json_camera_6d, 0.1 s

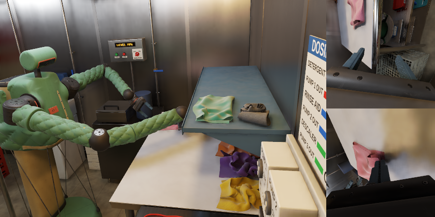R 114 121 1757, 1 45 89, 10 89 -45, 2. L -111 29 2038, 75 65 -14, -49 68 55, 80. Base. Camera 1646, -8 -94 -34
{"right": {"position": [0.114, 0.121, 1.757], "rotation": [0.995, -0.090, 0.036, 0.096, 0.890, -0.445], "gripper": 0.002}, "left": {"position": [-0.111, 0.029, 2.038], "rotation": [-0.449, 0.340, -0.827, -0.489, 0.681, 0.545], "gripper": 0.080}, "base": [0.000, 0.000, 0.000]}

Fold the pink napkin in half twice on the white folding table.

{"right": {"position": [0.114, 0.122, 1.758], "rotation": [0.995, -0.090, 0.035, 0.096, 0.893, -0.439], "gripper": 0.007}, "left": {"position": [-0.111, 0.029, 2.038], "rotation": [-0.449, 0.340, -0.827, -0.488, 0.681, 0.545], "gripper": 0.080}, "base": [0.000, 0.000, 0.000]}
